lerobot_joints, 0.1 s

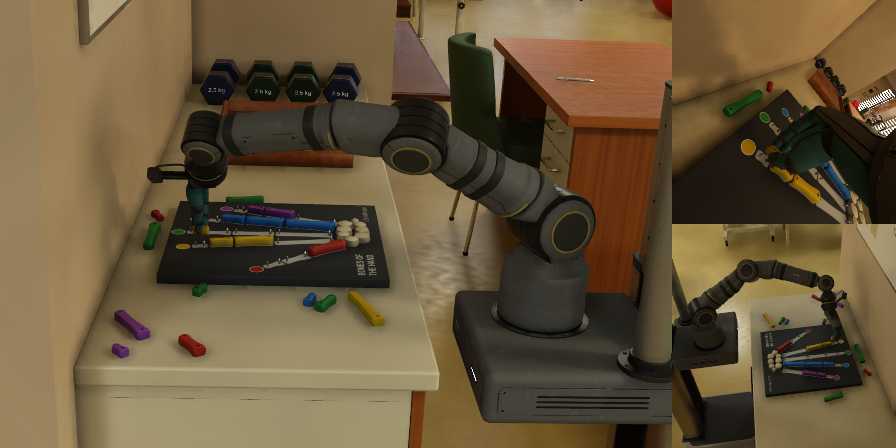R joints -19 53 -47 62 -4 64 78, 594 -163 55, 1 -6 -100, 6 -100 6, 8, tips 13 27 104, 18 47 106, 4 48 105. Torso joints 512. Base. Camera 466 1422 658, -6 -93 -35, -100 5 4
{"j1.pos": -19.3, "j2.pos": 53.0, "j3.pos": -46.8, "j4.pos": 62.2, "j5.pos": -4.1, "j6.pos": 64.5, "j7.pos": 78.1, "grip.pos": 9, "thumb_x.pos": 13.0, "thumb_y.pos": 27.2, "thumb_z.pos": 104.1, "index_x.pos": 17.6, "index_y.pos": 46.6, "index_z.pos": 106.0, "middle_x.pos": 4.0, "middle_y.pos": 48.1, "middle_z.pos": 104.8, "t1.pos": 511.6, "forward.pos": 0.0, "left.pos": 0.0, "turn_left.pos": 0.0}

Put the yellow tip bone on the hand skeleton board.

{"j1.pos": -19.0, "j2.pos": 53.9, "j3.pos": -46.7, "j4.pos": 61.7, "j5.pos": -3.9, "j6.pos": 64.6, "j7.pos": 78.9, "grip.pos": 0, "thumb_x.pos": 13.8, "thumb_y.pos": 36.7, "thumb_z.pos": 100.9, "index_x.pos": 16.9, "index_y.pos": 39.6, "index_z.pos": 103.5, "middle_x.pos": 3.2, "middle_y.pos": 45.9, "middle_z.pos": 104.2, "t1.pos": 511.7, "forward.pos": 0.3, "left.pos": 0.2, "turn_left.pos": 0.0}
